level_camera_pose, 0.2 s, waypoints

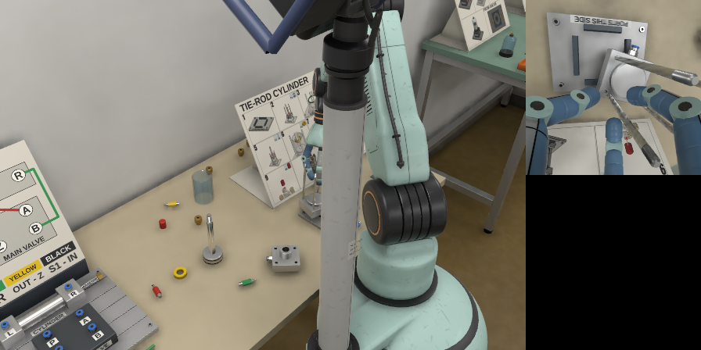R 148 821 1063, -6 95 -32, -94 -16 -30, 31, tips 0 -23 146, 20 12 147, -20 12 146. Base. Camera 916, 0 61 79, 100 0 0
R537705516494595468406484470031t500500500i500500500m500500500 B500500500

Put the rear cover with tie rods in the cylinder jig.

R536706515493595469405484475031
